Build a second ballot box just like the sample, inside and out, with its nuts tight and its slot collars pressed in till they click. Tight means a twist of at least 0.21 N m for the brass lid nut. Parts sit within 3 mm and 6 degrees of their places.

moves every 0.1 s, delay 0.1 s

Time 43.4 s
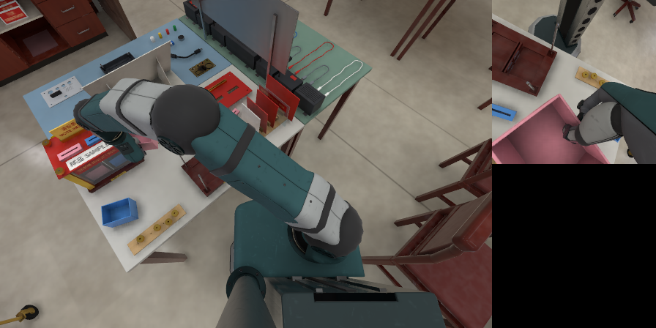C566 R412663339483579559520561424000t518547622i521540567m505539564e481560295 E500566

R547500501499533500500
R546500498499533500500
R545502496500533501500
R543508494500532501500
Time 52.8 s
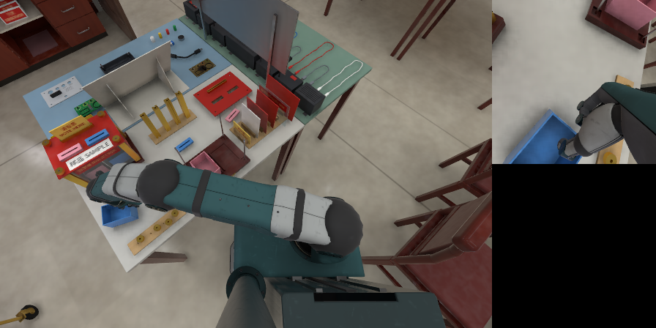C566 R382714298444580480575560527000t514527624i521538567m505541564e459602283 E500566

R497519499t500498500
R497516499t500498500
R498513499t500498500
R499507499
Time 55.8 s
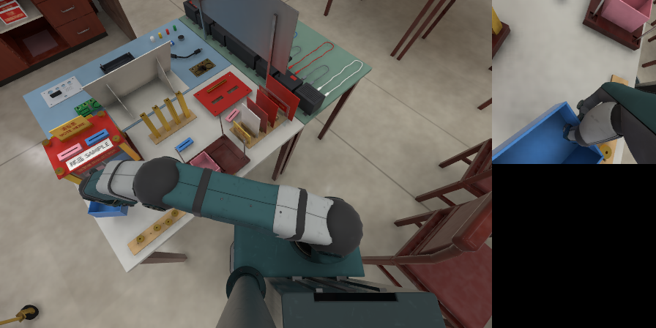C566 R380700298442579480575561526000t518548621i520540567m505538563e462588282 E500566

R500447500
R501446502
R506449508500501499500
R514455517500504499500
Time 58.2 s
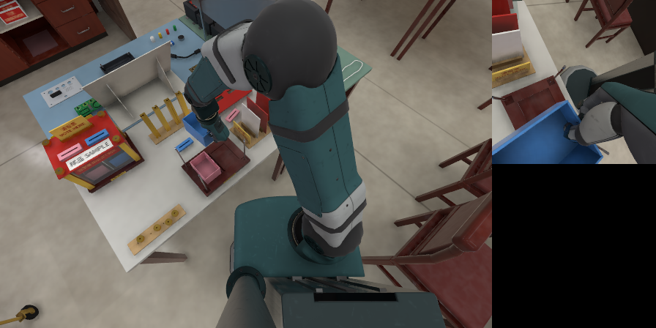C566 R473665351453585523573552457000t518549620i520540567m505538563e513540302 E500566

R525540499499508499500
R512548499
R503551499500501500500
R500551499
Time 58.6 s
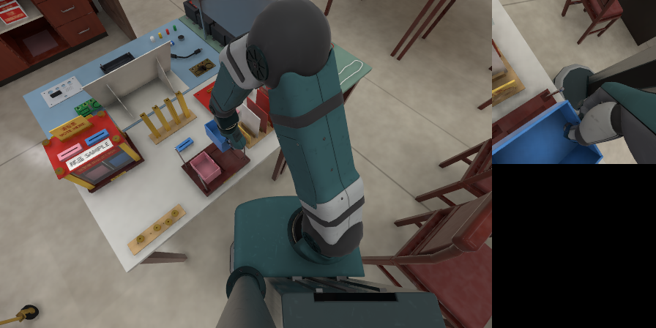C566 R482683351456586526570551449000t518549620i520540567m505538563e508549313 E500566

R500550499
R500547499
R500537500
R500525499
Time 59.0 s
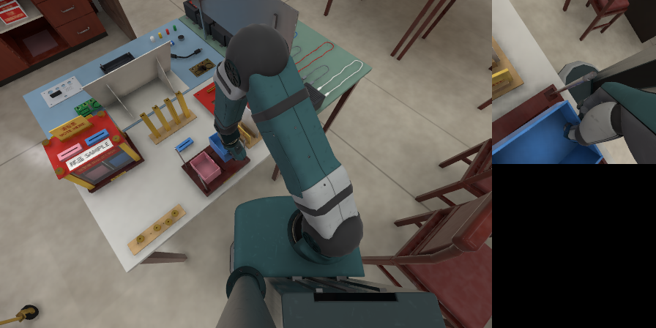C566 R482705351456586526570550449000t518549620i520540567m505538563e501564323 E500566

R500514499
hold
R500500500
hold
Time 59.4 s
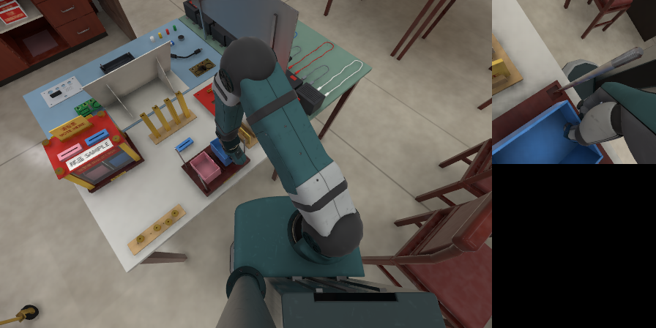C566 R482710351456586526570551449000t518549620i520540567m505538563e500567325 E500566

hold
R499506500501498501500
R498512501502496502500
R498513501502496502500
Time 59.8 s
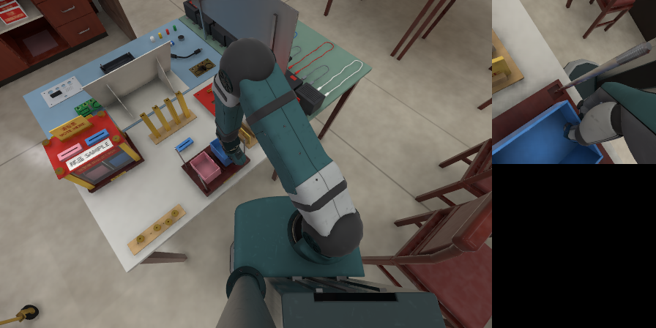C566 R482713351454585526570552452000t518549620i520540567m505538563e499569326 E500566

R499511500
R500506499
hold
hold
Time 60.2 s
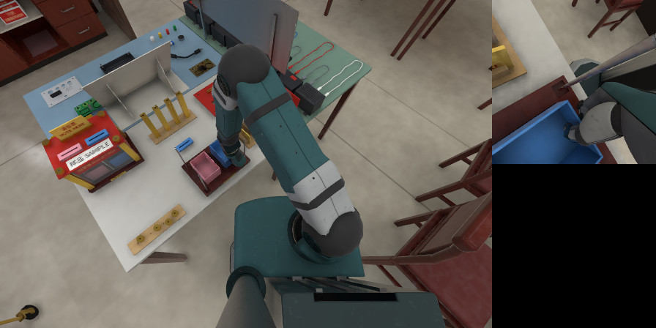C566 R481716351453584526571553454000t518549620i520540567m505538563e498571327 E500566

R500500500
R500502500500499500500
R501505500
R501505500
R500505500501500501500
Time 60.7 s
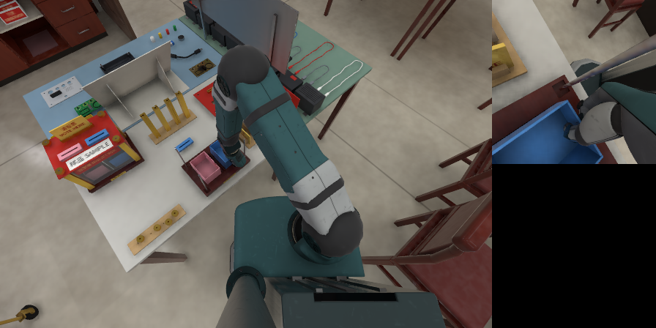C566 R481717351453585525571553454000t518549620i520540567m505538563e498572327 E500566

R500504500
hold
hold
Rt493480505i500499500m500504502
Rt494480505m500506503
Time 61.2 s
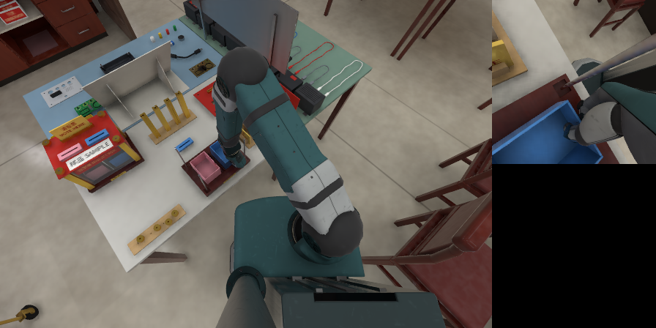C566 R481719351452584526571554455000t518549620i520540567m505538563e498574328 E500566

Rt495478504
Rt497482501m500501501
Rt497485500i500499500m500498499
Rt498492499
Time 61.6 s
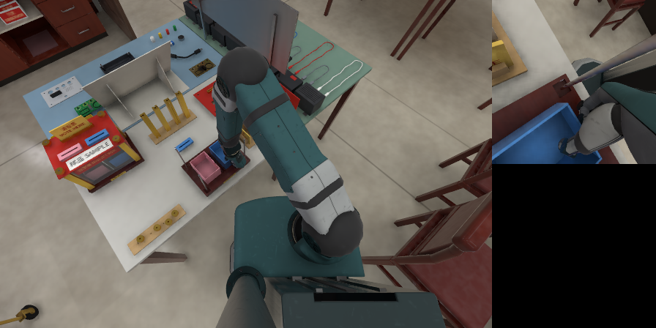C566 R481719351452584526571554455004t512523625i520539567m505543565e498574328 E500566

Rt499499500m500498499
Rt500502499
hold
Ri500499500
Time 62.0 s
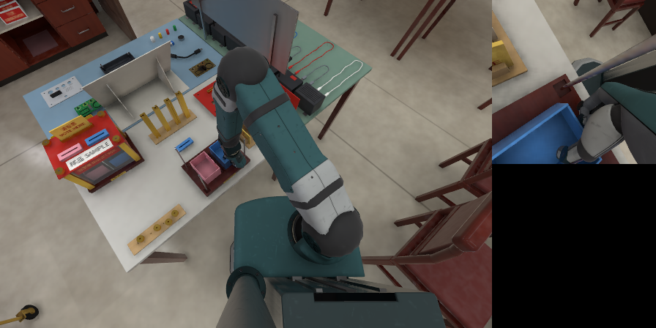C566 R481718351452584526571554455006t510519625i520539567m505541564e498574328 E500566

hold
hold
R502494499
R503487499i500499500
R503478499
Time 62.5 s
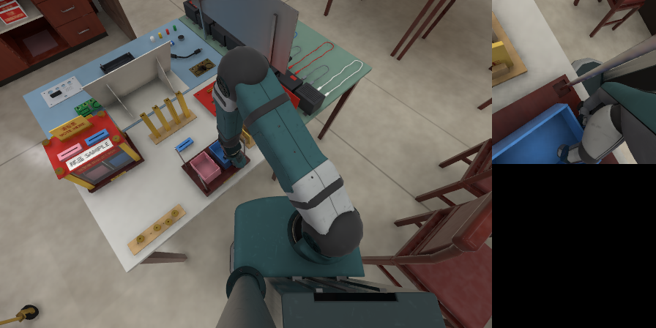C566 R482717351452584526571554455005t510520624i520538567m505541564e499571327 E500566

R501471499t500501501
R500474499t502503501
R500482500t503505500
R500491500t503505500
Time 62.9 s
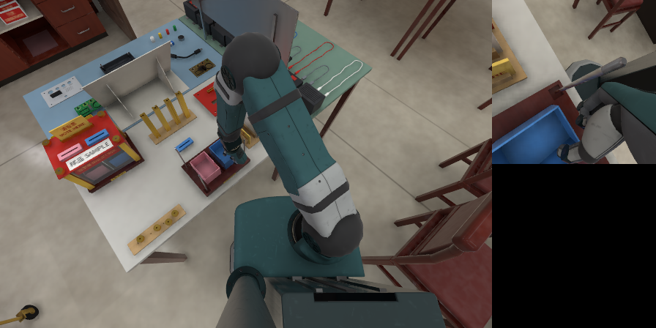C566 R482707350452584526571554455003t511521625i520537567m505540564e501564323 E500566

hold
hold
hold
Rt501492500i500497514m500497516
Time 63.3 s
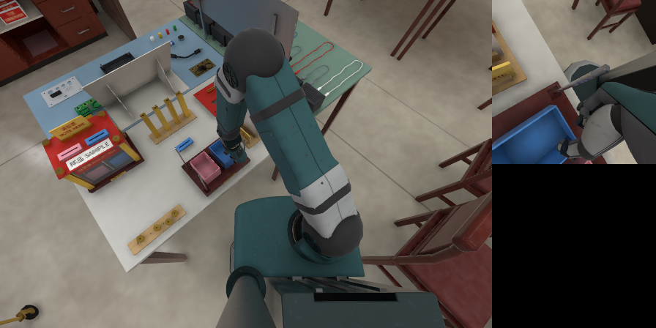C566 R482705350452584526571554455000t514525625i520537567m505540564e502562322 E500566

Rt502480500i501515546m499523553
Rt501469499i502549556m499554557
Rt501471498i501562539m499566537
Ri500549512
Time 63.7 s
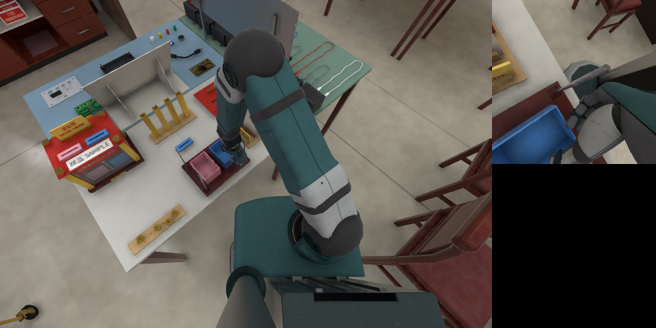C566 R482705350452584526571554455054t515501625i521566623m504574623e502562322 E500566

Rt500492498i500524498m500519500
Ri500510498m500507500
Ri500506498m500503500
Rt500499500
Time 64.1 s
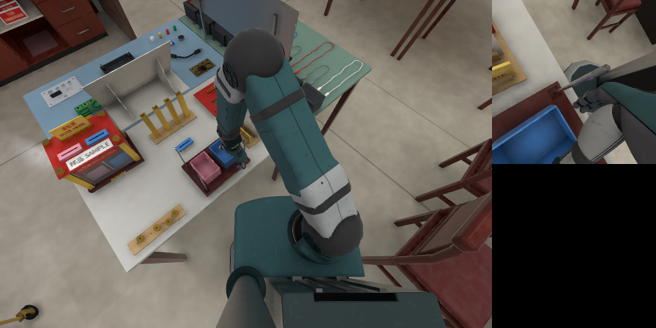C566 R482705350452584526571554455096t515488623i521605625m504606625e502562322 E500566

hold
hold
R500492500t500511502i500497500m500494500
R500482500t500512502i500491500m500488500
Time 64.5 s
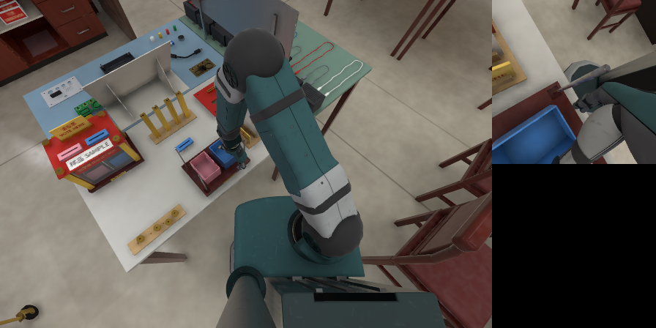C566 R482703350452584526571554455096t515490624i521599626m504605625e503561321 E500566

R501469500t500514501m500488500
R500459500t500510499i500494498m500488500
R497453503500497500500t500509499i500493499m500488500
R492452507501492501500t500510500i500490500m500488500
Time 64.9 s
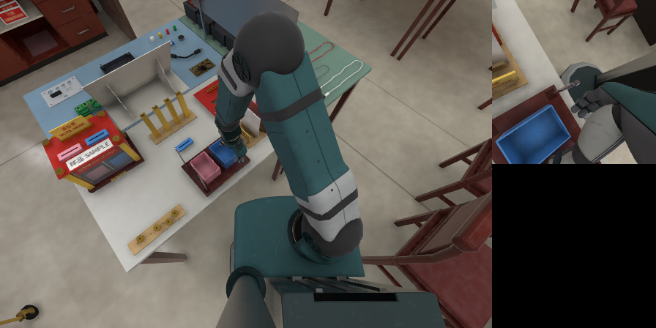C566 R482689351452584526571554455070t516505624i521590626m504591625e507552316 E500566

R482459515503483503500t500506500i500495500m500495500
R473470521504474504500t500504500i500496500m500496500
R468482525506470504500t500502500m500499500
R467491525507469505500t500511499i500492499m500495499
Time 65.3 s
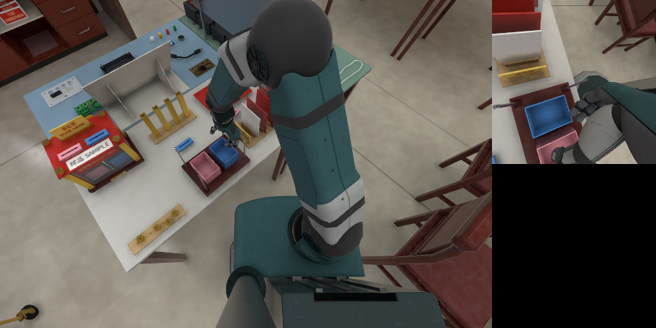C566 R471672359441580511578561486054t516513624i521582626m504582625e511544308 E500566

R468496524508468504500t500504500i500497500m500498500
R469499523508468503500t500498500i500501500m499500500
R469500522509469503500i500503500m500501500
R470500521509469502500m500501500
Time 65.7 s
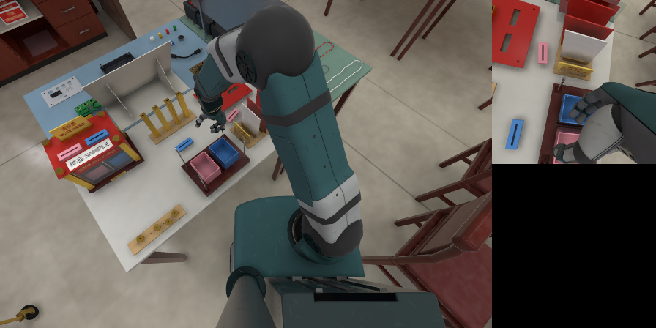C566 R457671368437577490571563530050t515515624i521580625m504580625e507549312 E500566

R471500521510469501500
R471500521511469501500
R471500521511469500500
R472500520512470499500
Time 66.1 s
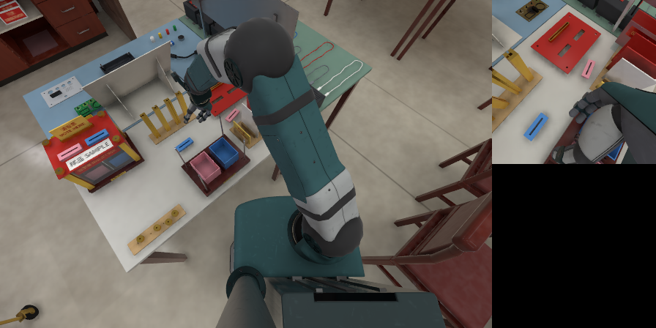C566 R444671376446579473547556568052t515514624i521580625m504580625e502556316 E500566

R473500520512470499500
R474500521513470498500
R475501521513470497500
R475501521514471497500
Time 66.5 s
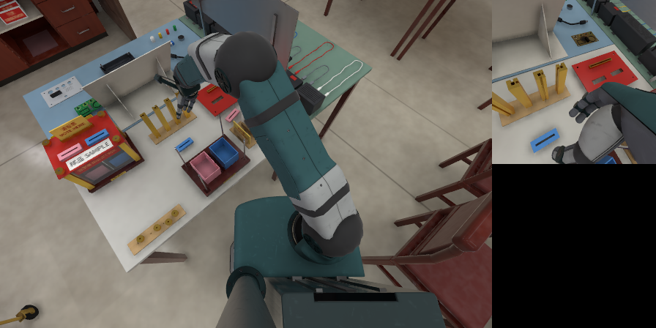C566 R433671385463587467511540591052t515514624i521580625m504580625e498563320 E500566

R475500522515471497500
R475499522515471496500
R475499522515472495500
R475500523516473494500
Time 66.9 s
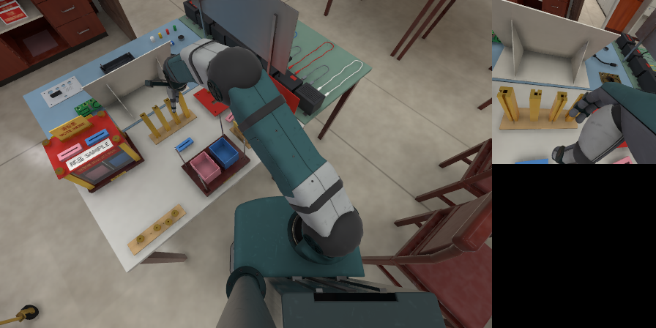C566 R423671395483595475471520594052t515514624i521580625m504580625e493573324 E500566

R476500524517473494500
R477500524517474494500
R480506521515477494500
R483513517513482495500
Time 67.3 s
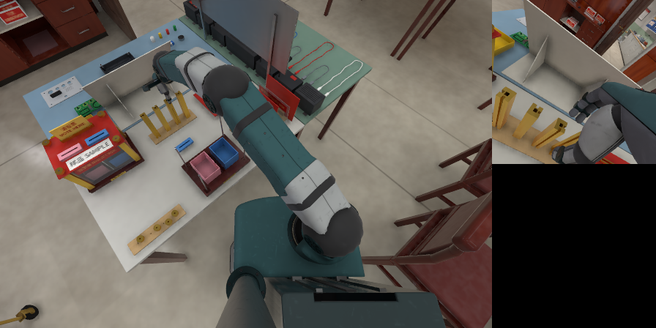C566 R415672405498600492442505581052t515514624i521580625m504580625e490582326 E500566

R490517510508490498500
R497516503
R500509500
hold
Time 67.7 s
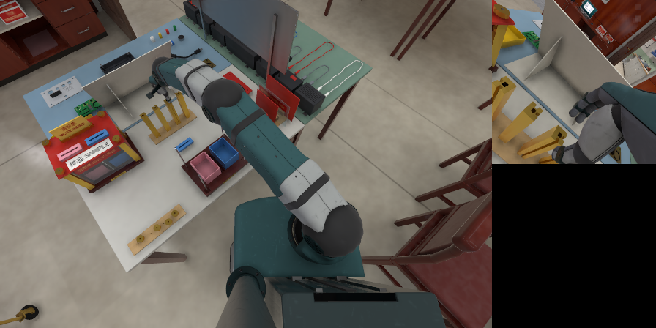C566 R411678409502600502432500573052t515514624i521580625m504580625e487593328 E500566

R500501500500500500500
hold
hold
R500506500
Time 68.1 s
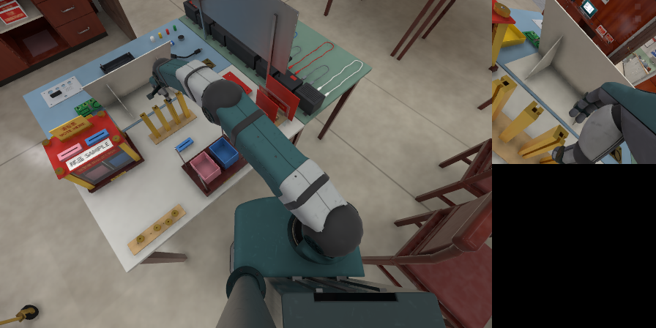C566 R411679409502600502432500573052t515514624i521580625m504580625e487593328 E500566

R500513500
R499517500
R499518500
R500517500
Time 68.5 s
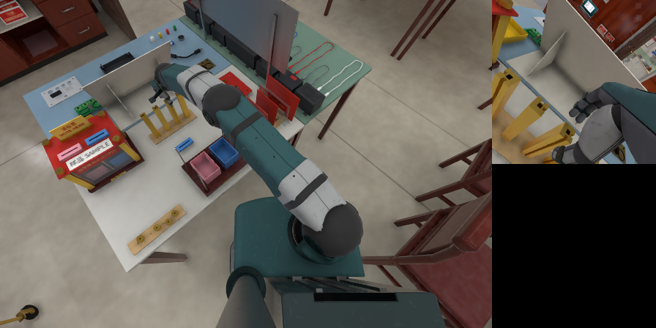C566 R411685409502600502432500573052t515514624i521580625m504580625e487598329 E500566

R501514500
R501508500500500500500
hold
hold
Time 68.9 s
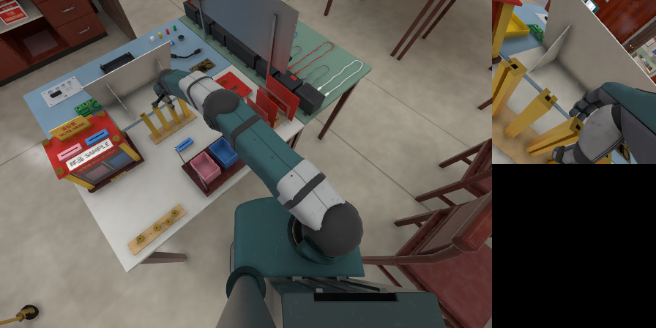C566 R411689409502600502432500573052t515514624i521580625m504580625e486601329 E500566

hold
Rt500505500i500495500m500495500
hold
Rt500505500i500495500m500495500
Rt500504500i500496500m500495500
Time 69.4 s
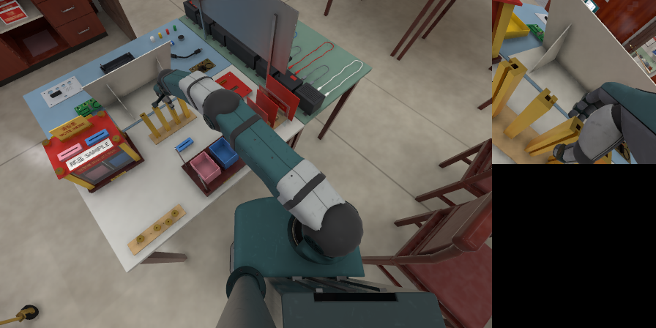C566 R411689409502600502432500573043t516518624i521576625m504575625e486601329 E500566

Rt500504500i500496500m500495500
Rt500504500i500496500m500495500
Rt499504500i500496500m500495500
Rt499504500i500496500m500495500
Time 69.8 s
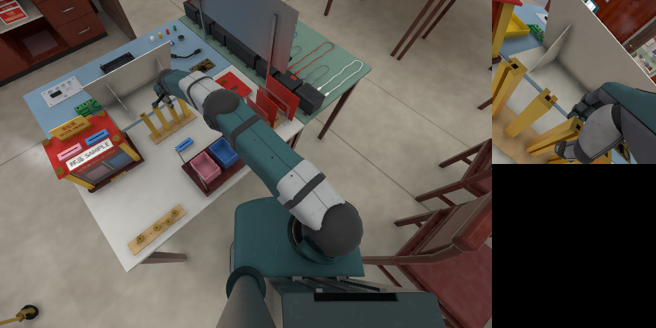C566 R411689409502600502432500573032t515523624i521571625m504569625e486601329 E500566

Rt500504500i500496500m500495500
Rt500504500i500496500m500495500
Rt500504500i500496500m500495500
Rt500505500i500496500m500495500
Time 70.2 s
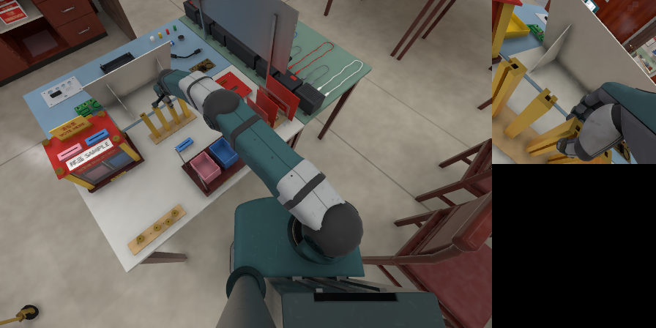C566 R411689409502600502432500573023t515527624i521565625m504563625e486601329 E500566

Rt500499500i500496500m500501500
Ri500496500
R500500500t500506499i500499500m500497499
Rt501514496i500495498m500494498
Rt502520495i500492497m500493498
